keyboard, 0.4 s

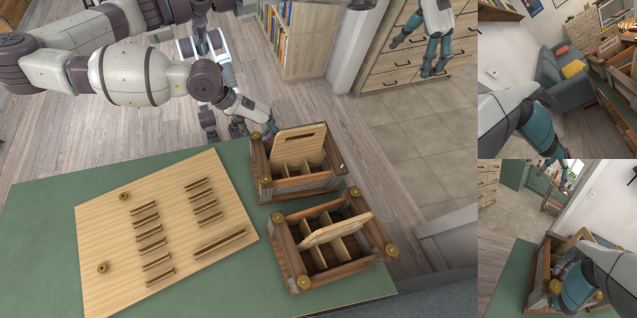R 11 605 445, 3 100 -3, 98 -4 -21, 41, tips 22 27 153, 34 89 154, 9 88 154. L 478 477 605, 1 100 0, -34 0 94, 119, tips 21 14 152, 30 -130 154, 6 -130 154. Camera 1523, -6 86 50, 100 7 0

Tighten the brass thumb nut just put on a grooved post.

R> a2 w4 q28 l1
